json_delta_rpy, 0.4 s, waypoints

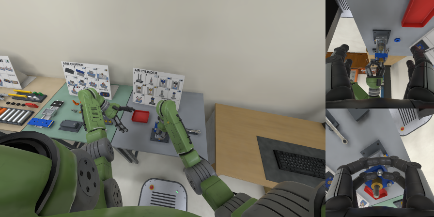R 426 44 150, 0 1 -100, -86 52 1, 0, tips 18 -6 129, 18 4 129, -18 12 131, -18 -13 131. L 449 281 201, 0 -65 -76, 100 0 0, 126, tips 18 74 147, 18 -74 147, -18 -74 147, -18 74 147. Base. Camera 105 12 847, 58 8 -81, 14 -99 0

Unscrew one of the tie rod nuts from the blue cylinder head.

{"right": {"position": {"x": 9.4, "y": -3.1, "z": 0.5}, "rotation": {"roll": -0.3, "pitch": -0.5, "yaw": 30.8}, "thumb": {"thumb_x": 0.4, "thumb_y": 17.2, "thumb_z": -14.5}, "index": {"index_x": 0.0, "index_y": -26.6, "index_z": -23.9}, "middle": {"middle_x": 0.0, "middle_y": -30.9, "middle_z": -25.5}, "ring": {"ring_x": 0.0, "ring_y": 31.1, "ring_z": -25.3}}, "left": {"position": {"x": -0.1, "y": 0.1, "z": 0.0}, "rotation": {"roll": 0.1, "pitch": 0.0, "yaw": 0.0}}}
